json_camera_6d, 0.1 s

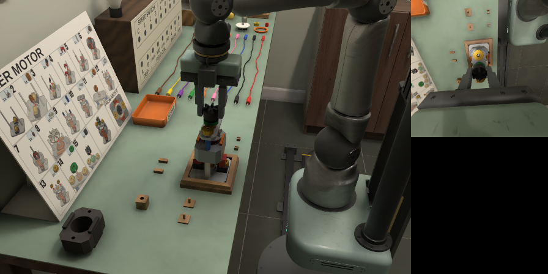R 11 -55 806, 0 81 58, 98 12 -18, 32. Camera 597, 0 -81 -58
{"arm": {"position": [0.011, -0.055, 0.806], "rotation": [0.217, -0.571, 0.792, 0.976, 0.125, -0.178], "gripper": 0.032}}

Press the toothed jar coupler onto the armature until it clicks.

{"arm": {"position": [0.011, -0.055, 0.806], "rotation": [0.217, -0.573, 0.791, 0.976, 0.127, -0.176], "gripper": 0.047}}
